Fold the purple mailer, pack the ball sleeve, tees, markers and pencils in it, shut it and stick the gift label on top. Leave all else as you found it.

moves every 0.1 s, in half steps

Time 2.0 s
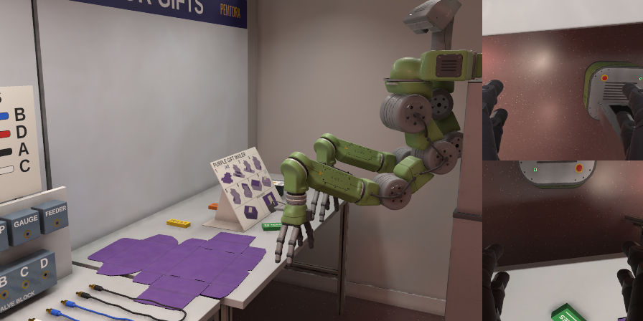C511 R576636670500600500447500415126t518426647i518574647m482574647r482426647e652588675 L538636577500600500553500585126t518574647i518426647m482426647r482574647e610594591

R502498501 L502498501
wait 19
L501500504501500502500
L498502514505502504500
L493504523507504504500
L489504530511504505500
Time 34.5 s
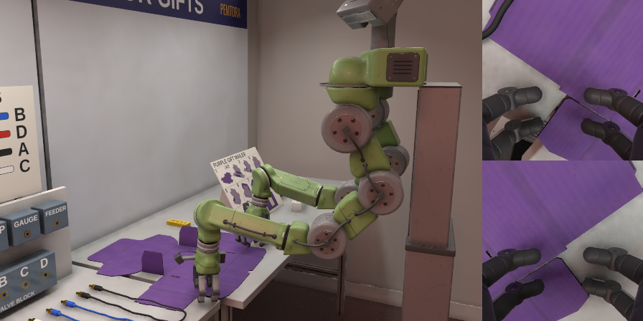C511 R507660645482598494582518554040t518472631i518528630m482528631r482472630e588606617 L472660555491598517478481596040t518528630i518472630m482472631r482528630e552605524

R502512494 L503510505
R500502494 L505502506
R498502491 L507502506
R498502491 L506502508
hold
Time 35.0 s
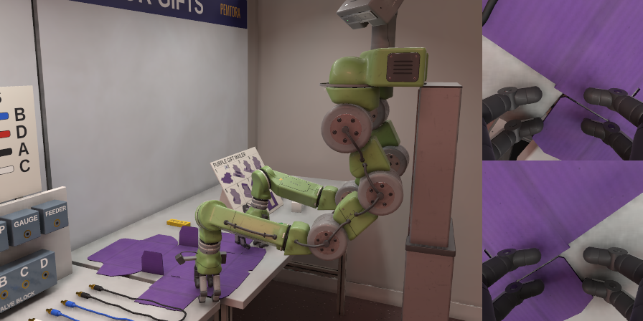C511 R507660644482598494582518554040t518472631i518528630m482528630r482472630e588606617 L473660557490598517478481596040t518528630i518472630m482472630r482528630e552605524

R499500496m500500501 L501500502
R501494496 L502494501
R501488496m500499501 L502488501
R501478498 L504480501
R501472496m500497500 L505472504
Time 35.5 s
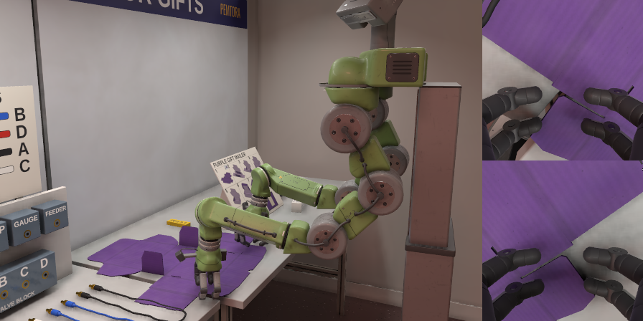C511 R506657644482598494582519554040t518472631i518528630m482530632r482472630e588606617 L473657557491598517478481596040t518528630i518472630m482470631r482528630e552605524

R500470494 L505468506
R497468489m500496499 L506468508m500503499
R495470488 L505470510
R496474486m500495498 L507474512m500505498
R496478486m500494498 L507478512
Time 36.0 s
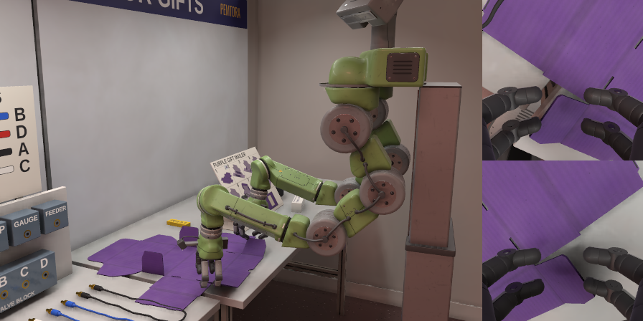C511 R506651641482598494582519554040t518472631i518528630m482530632r482472630e588604617 L474650559490598518478481596040t518528630i518472630m482470631r482528630e552603524

R498482491 L506484508m500505498
R507496512m500495498 L496496486
R515514534 L488508471m500504499
R516536532m500498499 L503510505
R509546517m500501500 L525508555m500500501
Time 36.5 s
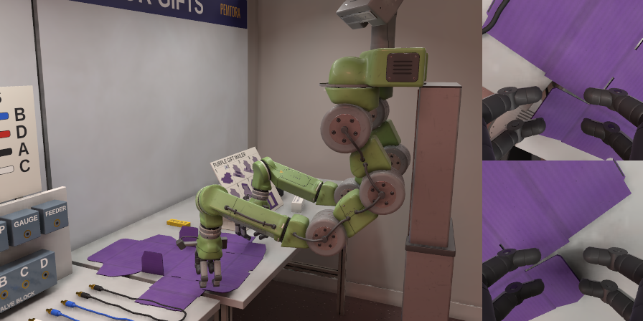C511 R508654645482598493582519554040t518472631i518528630m482525629r482472630e588604617 L474650560491598518478481596040t518528630i518472630m482475630r482528630e551602524

R504532507m500503501 L539510587m500498501
R501514502 L542512596m500497501
R501514498 L542518596e498504514
R500520494 L538526589e495502517
R498516487 L528534560
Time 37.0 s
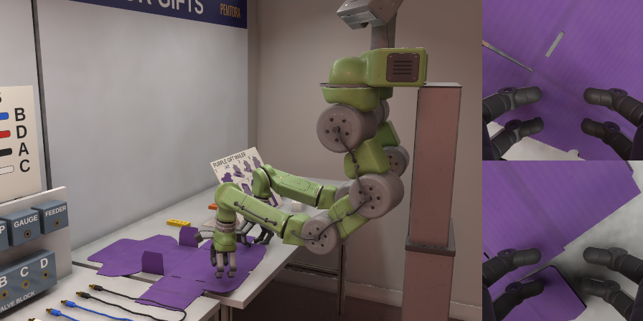C511 R507660645482598494582519554040t518472631i518528630m482527630r482472630e588606617 L484656584491598517478482596040t518528630i518472630m482472631r482528630e551604528

R495508482m500501500 L516534532
R494500479 L505520510
R492494477 L502506501
R494480479
R494464484
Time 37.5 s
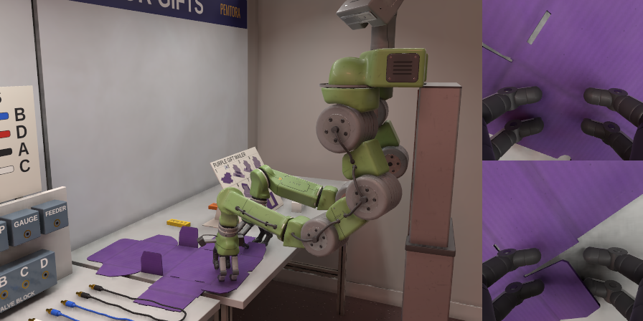C511 R506659641482598494582518554040t518472631i518528630m482529630r482472630e588606616 L484659587491598517478481596040t518528630i518472630m482473630r482528630e551605529

R492452479
R488448469
R485452458m500499500
R481462453500504500500 Lm500499501
R479474452500522500500
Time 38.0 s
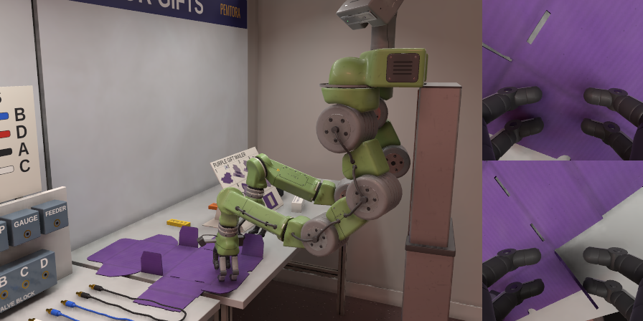C511 R501646631481598495583519552040t518472631i518528630m482529631r482472630e586603616 L484659587491598517478481596040t518528630i518472630m482472630r482528630e551605529

R478486454498544499500m500498500
R480500454498554499500
R482512455500558500500
R487526461500560500500m500497499 Lm500499501
R491538466499558502500
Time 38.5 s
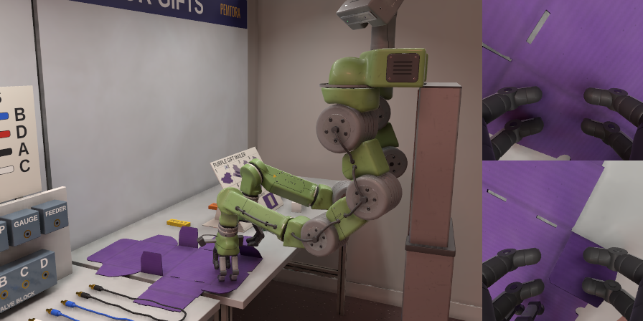C511 R497649620482598504598518504040t518472631i518528630m482528631r482472630e583606614 L484659587491598517478481596040t518528630i518472630m482472630r482528630e551605529

R494548471499548502500
R494548477500534500500 L501496498m500498501
R498532487500518500500 L498476487
R501512496m500501500 L492456477m500499500
Rm500501501 L495466482m500501499
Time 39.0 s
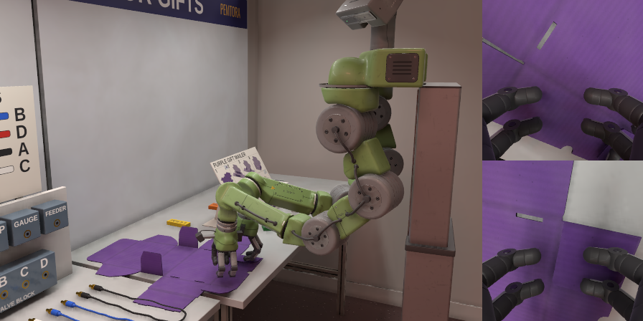C511 R496657616483598508597519483040t518472631i518528630m482526629r482472630e583609613 L483654584490598518478480595040t518528630i518472630m482471631r482528630e551604528

L498486493
Rm500502501
Rm500503501
hold
Rm500504502
hold
Rm500504502 L504498501
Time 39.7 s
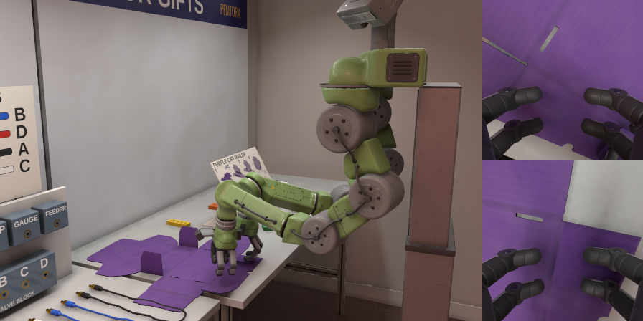C511 R496657616483598508597519484040t518472631i518528630m482526630r482472630e583609613 L483653584491598518478481596040t518528630i518472630m482472630r482528630e551603528

Rm500504502
hold
Rm500505502
hold
R502476501500494500500 L492498477
R503432505500486500500m500505502e495472503 L476494439e502502494
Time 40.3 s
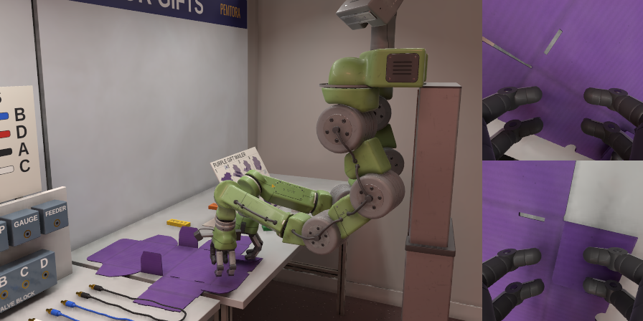C511 R496654616482598507597518487040t518472631i518528630m482530632r482472630e583608613 L482653580491598518478481596040t518528630i518472630m482472630r482528630e551603528

R501402504502484501500e496478501 L465494408e507496483
R501406498m500499499 L461494401
R497438491500498500500m500497499 L463506406
R494478486 L466520417
R494524486 L476526441
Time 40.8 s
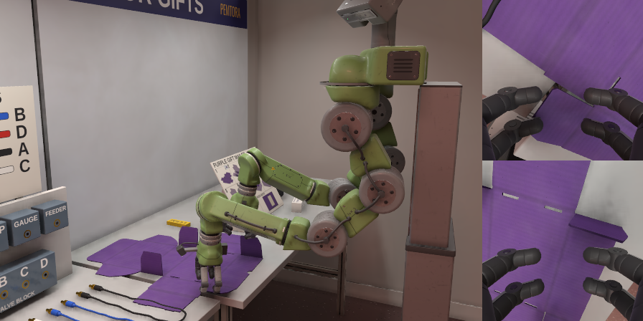C511 R495638615481598507598519492040t518472631i518528630m482529631r482472630e579603613 L473654558491598518478480595040t518528630i518472630m482472630r482528630e552603524

R498564491 L490514472
R501582498 L499510496
R502580501 L503520503
R504566501 L506522508
R502544499 L506512514
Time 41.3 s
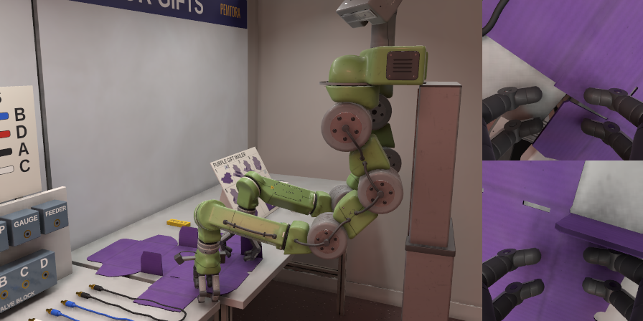C511 R495658614482598507598518492040t518472631i518528630m482529631r482472630e582609612 L472660556491598518478481596040t518528630i518472630m482472630r482528630e552604524

R502522499 L509504519
L512498522
L511488520
R502502501500500500500 L508470515
L508456517
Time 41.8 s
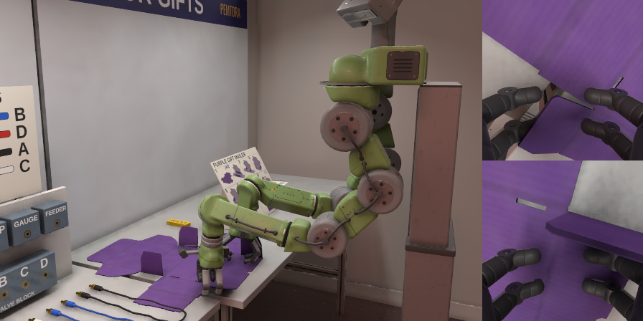C511 R495659614482598506598519492040t518472631i518528630m482528630r482472630e582610612 L474656561490598518478481596040t518528630i518472630m482472631r482528630e553604524

L514450525
R501500502 L516450536
L520456544
L521468548500488500500
L519480549500466500500
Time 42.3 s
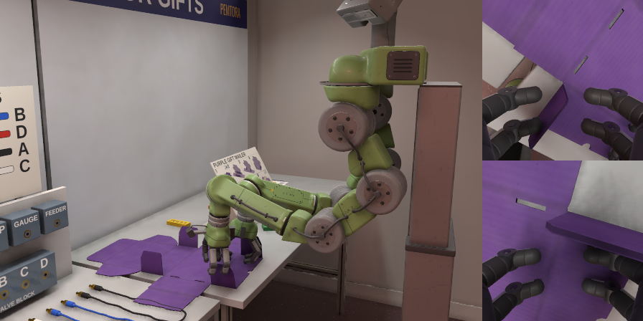C511 R495659614482598506598518492040t518472631i518528630m482528630r482472630e582610612 L478646570489598517475481595040t518528630i518472630m482471631r482528630e552601525

L517492547501450498500
L518506545501444498500
L519520541500440500500m500502499
L519532535502440501500
L516542530502448501500m500502500
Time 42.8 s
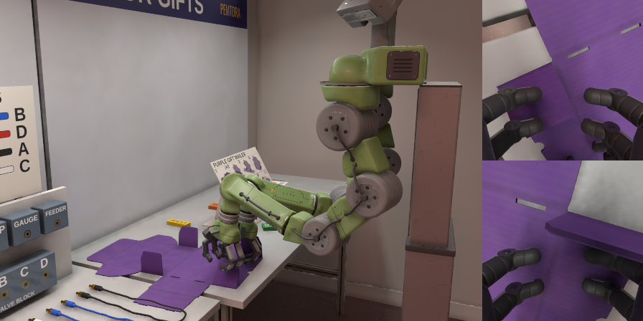C511 R495659614482598506598519492040t518472631i518528630m482528630r482472630e582610612 L482650582482598509428481567040t518528630i518472630m482472630r482528630e552604528

Rm500501502 L514550523502458501500
L511542514500474500500
L507522506500488500500
R503482503 L501484496
R504448507 L497444489m500499501
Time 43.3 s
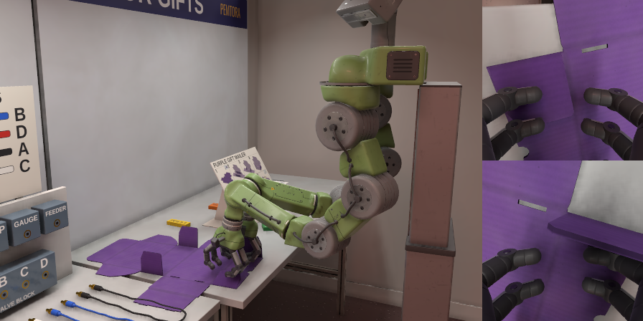C511 R495657615482598506598519492040t518472631i518528630m482528632r482472630e582610612 L483654584481598506418481554040t518528630i518472630m482473630r482528630e552607529

R505416512m500500499 L489414480502500499500
R506398516500498500500 L482402468501498496500m500499501
R490406526502488499500t500505500i500495500m500494499r500505500 L467412451500494492500t500505502i500495502m500493502r500506502
R461432541505474497500i500490500r500510500 L443434431503488484500t500509507i500489509m500488509r500511509
R434462553508458494500i500495500r500505500 L426454420506486479500t500513514i500490513m500488513r500510513
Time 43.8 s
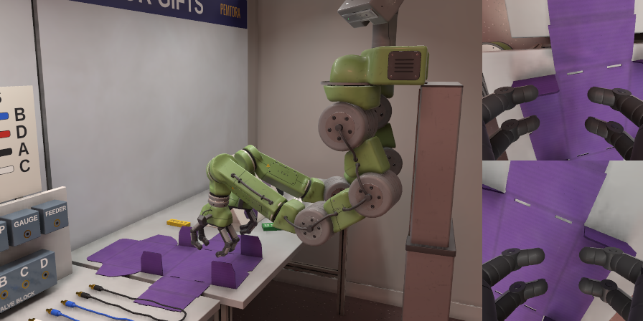C511 R490636622482598506598518506030t518476631i518522630m482524631r482478630e576602614 L475633571489599508414486548053t518534635i518465636m482465636r482535636e546599530

R416482565510448495500t500503500i500495500m500495500r500505500 L416468417506486479500i500494510
R409492569510442495500i500497500m500495500r500503500 L411488428504486480500i500494507m500495507r500505507
R409494569509440497500t500502500 L404514444503488484500t500502502i500496503
R411492569511440497500t500503500 L404536459503490488500t500502501m500498501
R410492571511440499500t500500499m500498499r500502499 L409548469502492492500t500501500
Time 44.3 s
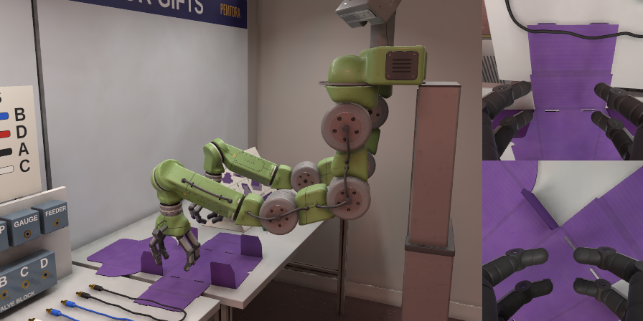C511 R468634638484599506585510552024t518479631i518519630m482519631r482481630e552591621 L452635556503599512408498539069t518542645i518457645m482457645r482543645e524591530

R414496564511438499500t500504498i500493497m500493497r500507497 L433552478501496496500t500501500
R423502554511438499500t500500499i500499500m500499500r500501500 L465554490500498500500
R444512535511440499500t500504499i500495498m500495498r500504499 L490542497
R470520510511442499500t500501501i500503502m500503502r500497502 L502520501
R491522495508458500500m500503501
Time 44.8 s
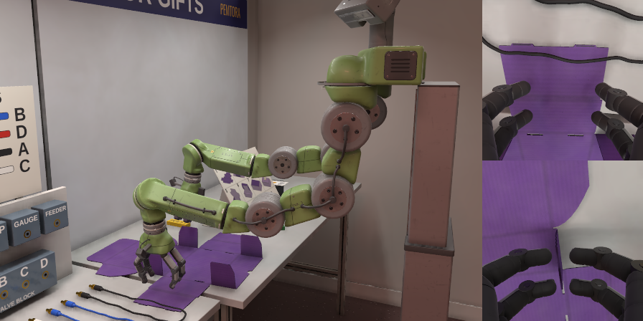C511 R450637649485599506541501591017t518482630i518515630m482515630r482485630e535579628 L443646553506599513407500537070t518543645i518457645m482457645r482543645e515592530

R500512494504480501500
R501502498
Rr500499500
hold
L503478503t500495494i500506493m500506493r500495493
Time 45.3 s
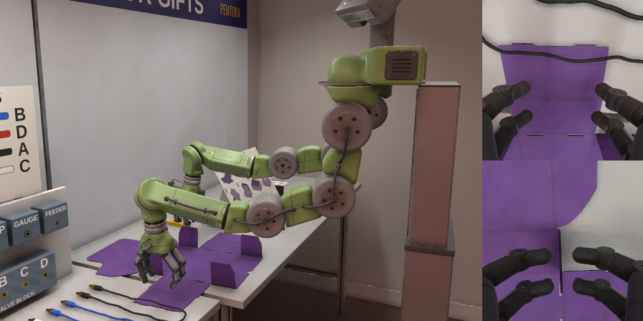C511 R449638649485599506537500593020t518482630i518518631m482518630r482482631e535580627 L443646553505599513407500537070t518543645i518457645m482457645r482543645e515593530

Re498488499 L505442506t500491489i500512485m500511485r500489485e495494503
L499424516499512504500t500489486i500512486m500512486r500489486
L489438536498532506500t500491491i500510492m500510492r500490492
L477460556495552509500t500494495i500510497m500510497r500490497
L471484569494566513500i500512500m500512500r500489500
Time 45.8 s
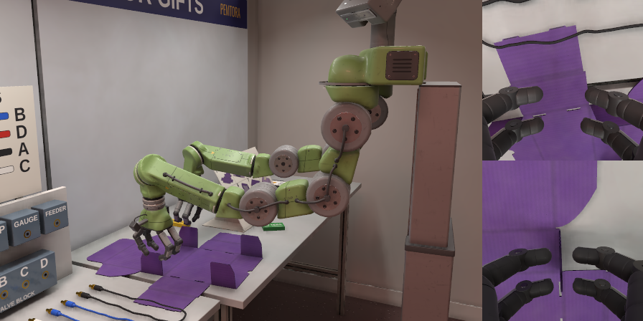C511 R449638649484599506537500593020t518482630i518518631m482518630r482482630e535578627 L439632562503600509421496561038t518528631i518475631m482474631r482526631e511587534

L467498576493576517500t500497499i500505500m500505500r500494500
L467502576493578517500t500494500i500505500m500505500r500495500
L467500576495576517500t500493500m500503500r500496500
L467500576495576517500t500496500i500503500
L471504571494578519500t500496500r500498500
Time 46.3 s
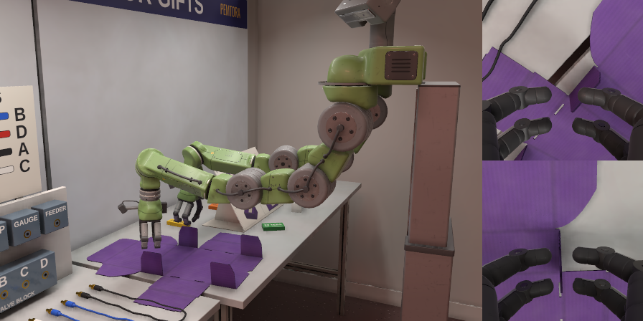C511 R449638649484599506537500593020t518482630i518518631m482518630r482482630e535578627 L430633580495600504474495596025t518522631i518481631m482481631r482519631e504580546

L477508564496578520500t500499500
R501498498 L488518549497572518500t500498499i500504498m500504498r500496498
R498498493501498502500 L500524529495564515500t500498500i500500499m500501500r500500499
R498506491 L506530514497548512500t500498499i500502499m500502499r500498499
R502520494 L503534503500522506500t500498501i500498501m500498501r500502501
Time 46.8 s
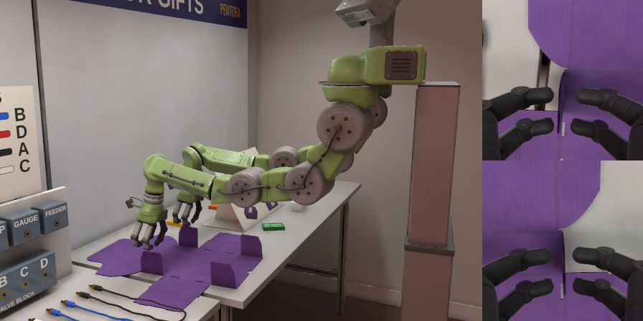C511 R449640648483598506536500593020t518482631i518518631m482518630r482482630e535579627 L426639591484599506536500593019t518519630i518484630m482484630r482516630e505580551

R502534499 L502538499t500499500
R502540501 L501540498
R500540500 L502540501
R502536501 L502538501
R504526499t500505500i500495500m500495500r500505500 L504528499t500495500i500505500m500505500r500495500
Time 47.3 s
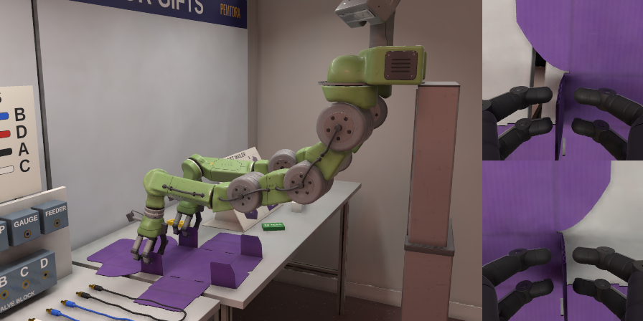C511 R448650648484598506536500593020t518482631i518518631m482518630r482482630e534582627 L426650591484599506536500593020t518518630i518482630m482482631r482518631e505584551

R504510499
R502500499t500505500i500495500m500495500r500505500 Lt500495500i500505500m500505500r500495500
Rt500503500i500495500m500495500r500505500 Lt500497500i500505500m500505500r500495500
Rt500503500i500495500m500495500r500505500 Lt500497500i500505500m500505500r500495500
Rt500503500i500495500m500495500r500505500 Lt500497500i500505500m500505500r500495500
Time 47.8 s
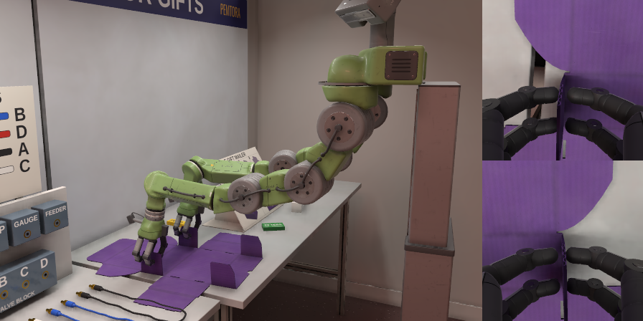C511 R448651648483598506536500593005t518489631i518510631m482510631r482490631e534582627 L426651591484598506536500593005t518511630i518490631m482490631r482510631e505584551

Rt500503500i500495500m500495500r500505500 Lt500497500i500505500m500505500r500495500
Rt500504500i500495500m500495500r500505500 Lt500496500i500505500m500505500r500495500
Rt500504500i500500499m500499500r500500499 Lt500496500i500500499m500501500r500500499
Rt500500499i500498498m500498498r500502498 Lt500501500i500501499m500502499r500498499
Rt500502498i500494496m500494496r500506496 Lt500499498i500505497m500505496r500494496
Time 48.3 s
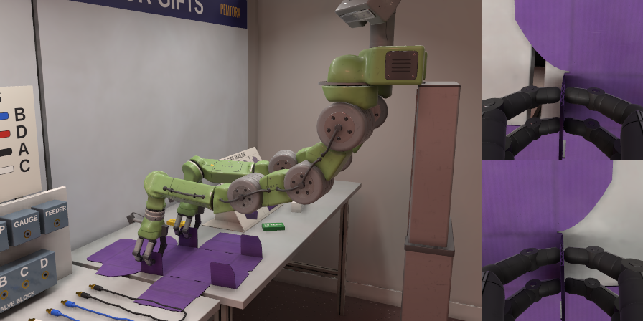C511 R448651648483598507536500593001t518492631i518508631m482508631r482492631e534582627 L426651591484598506536500593001t518509631i518491631m482492631r482508631e505584551

Rt500503496i500490494m500491494r500510495 Lt500497497i500509495m500509494r500491495
Rt500505496i500489494m500490494r500510494 Lt500494496i500510494m500510494r500489494
Rt500505497i500491495m500491495r500510495 Lt500495497i500509495
hold
hold
R508498500 L508498500
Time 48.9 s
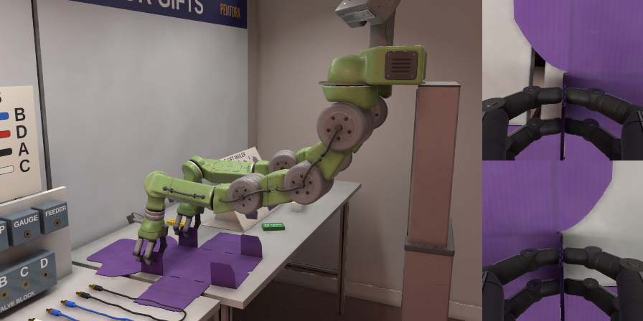C511 R448651648483598506536500593000t518492630i518507630m482507630r482492630e534582627 L426651591484598506536500593000t518508630i518493630m482493630r482508631e505584551

R516498501 L516498501
R527498502 L525498499500502500500
R533498501 L531498501
R527498502 L527498502
R515498500 L515498500
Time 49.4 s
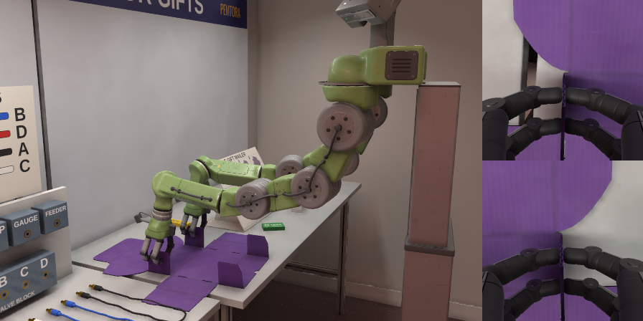C511 R454651648483598506536500593000t518492630i518507630m482507630r482492630e540586626 L432650592484598507537500593000t518508630i518493630m482493630r482508631e510588550

hold
hold
hold
hold
hold
R502496499
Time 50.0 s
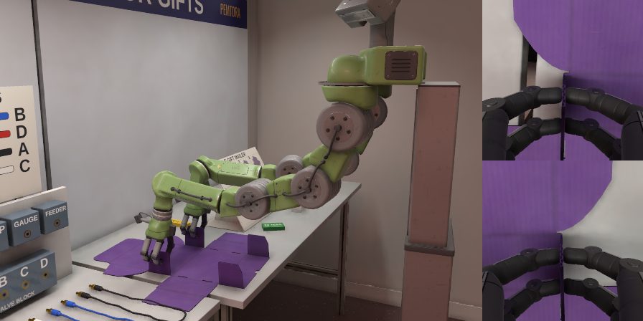C511 R454651648483598506536500593000t518492630i518507630m482507630r482492630e540586626 L432651592484598507536500593000t518508630i518493630m482493630r482508631e510588550

hold
hold
hold
R516498501 L515498498
R529498500 L527498500
R535498502 L535498500
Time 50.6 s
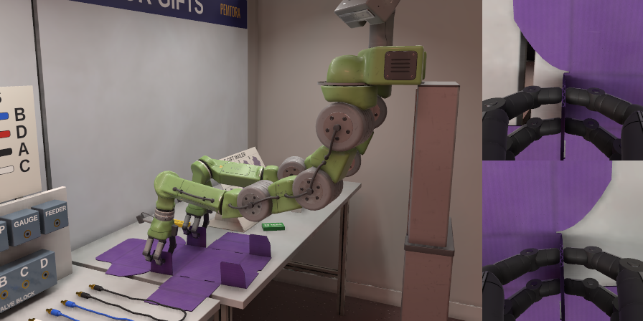C511 R457651648483598506536500593000t518492630i518507630m482507630r482492630e543588626 L434651592484598507536500593000t518508630i518493630m482493630r482508631e512589549

R533498501 L535498502
R530498503 L530498503
R524500503t500503498i500493496m500493496r500508495 L525498501t500497498i500507496m500507496r500492495
R515500500t500501500i500498499m500498499r500503499 L515500498t500499500i500502499m500502499r500497499
Rt500499500i500501500m500501500r500499500 Lt500501500i500499500m500499500r500501500
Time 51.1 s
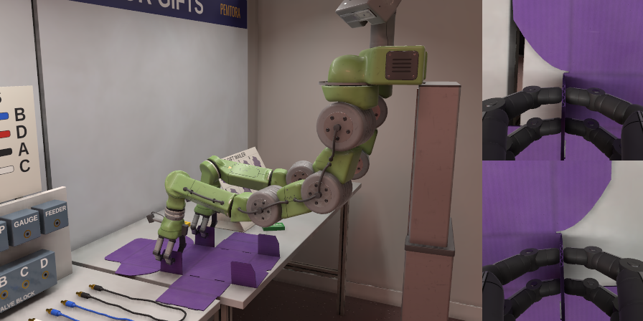C511 R463651649483598506536500593000t518492630i518507630m482507630r482492631e549591625 L441650593484598507536500593000t518508630i518493630m482493630r482508631e517592548

R502498499t500499500 Lt500501500
Rt500498500i500502500m500502500r500498500 Lt500502500i500498500m500498500r500502500
Rt500497500i500502500m500502500r500498500 Lt500503500i500498500m500498500r500502500
Rt500494500i500507500m500507500r500494500 Lt500506500i500493500m500493500r500507500
Rt500490501i500511500m500511500r500490500 Lt500510501i500489500m500489500r500510500
hold
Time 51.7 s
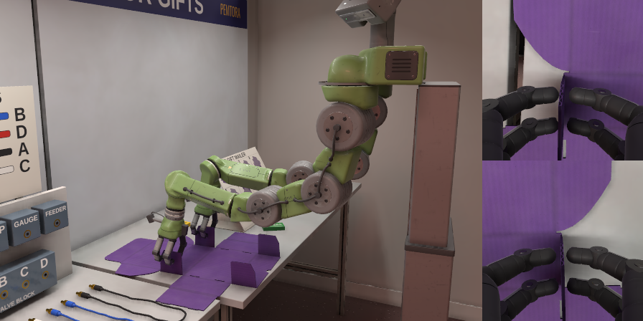C511 R463651649483598507536500593013t518485631i518514631m482514631r482486631e549591625 L441651592484598507537500593013t518515630i518486630m482486631r482515631e517592548

Rt500495500 Lt500505500
hold
Lr500501499
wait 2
R502492499 L502492501
R502466501 L502468501
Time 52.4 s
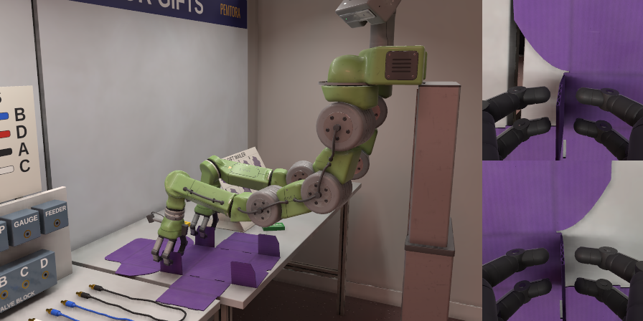C511 R463650649483598507536500593024t518480631i518520631m482520631r482480631e549591625 L441650593484598507537500593024t518520630i518480631m482480631r482520630e517592548

R508438502500502500500t500498500i500502500m500502500r500498500 L506440495499498502500t500502500i500497500m500497500r500503500
R533432510498508501500t500493500i500508500m500508500r500492500 L518432474497492503500t500508501i500492500m500492500r500508500
R564444517494516500500t500493500 L535442452492486506500
R596460528490522499500 L551462425489478509500t500505500
R616474537489528501500 L565478407484470512500
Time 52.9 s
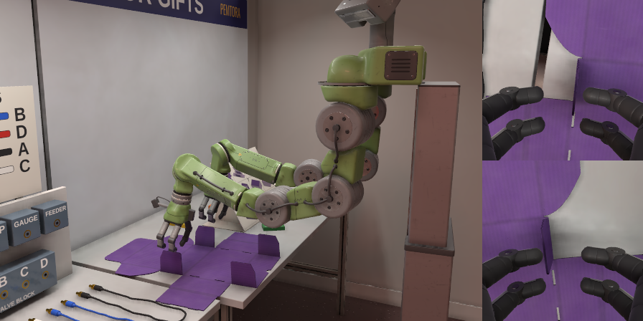C511 R472637652483598505543503590037t518473631i518526631m482526631r482474631e558590626 L446637586480598502530504595038t518527631i518473631m482474631r482527630e525592543

R624484539487532500500t500499500 L570486398481466513500
R624486539488532499500 L569486395481468513500
R617490541488530499500 L568488397481468513500
R603500547488530499500 L564490398484466512500
R560526559486532498500 L549500404493468508500
